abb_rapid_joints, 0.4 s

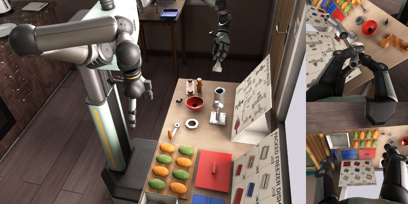R joints 22 130 -3 126 -84 42 29, 310 -452 475, 0 0 -100, 0 100 0, 126, tips 0 -75 145, 23 74 147, 0 74 147, -23 74 147. L joints 101 58 -123 92 -40 44 86, 533 235 234, -7 -71 -70, -69 55 -48, 12, tips 0 11 145, 23 8 141, 0 -19 148, -23 9 141. Torso joints 837. Base. Camera 613 -1110 1154, -26 69 -67, 96 25 -11
T_ROB_R: MoveAbsJ [22.1,129.5,-3.4,126.0,-83.9,42.3,29.1], vmax, fine, tool0;
T_ROB_R: g_MoveTo 126.1;
T_ROB_R: Set_thumb [0.0,-75.3,145.1];
T_ROB_R: Set_index [23.0,73.6,146.7];
T_ROB_R: Set_middle [0.0,73.6,146.7];
T_ROB_R: Set_ring [-23.0,73.6,146.7];
T_ROB_L: MoveAbsJ [101.3,58.3,-122.7,91.6,-40.2,44.0,86.4], vmax, fine, tool0;
T_ROB_L: g_MoveTo 12.1;
T_ROB_L: Set_thumb [0.0,11.3,144.5];
T_ROB_L: Set_index [23.0,8.2,141.0];
T_ROB_L: Set_middle [0.0,-18.6,147.8];
T_ROB_L: Set_ring [-23.0,9.0,140.6];
Set_torso [836.9];
Set_base [0.0,0.0,0.0];

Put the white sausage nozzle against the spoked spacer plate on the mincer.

T_ROB_L: MoveAbsJ [73.5,52.5,-111.9,72.3,-8.3,64.9,67.0], vmax, fine, tool0;
T_ROB_L: g_MoveTo 0.2;
T_ROB_L: Set_thumb [0.0,-10.7,133.0];
T_ROB_L: Set_index [23.0,10.3,140.2];
T_ROB_L: Set_middle [0.0,11.6,133.0];
T_ROB_L: Set_ring [-23.0,11.0,139.9];
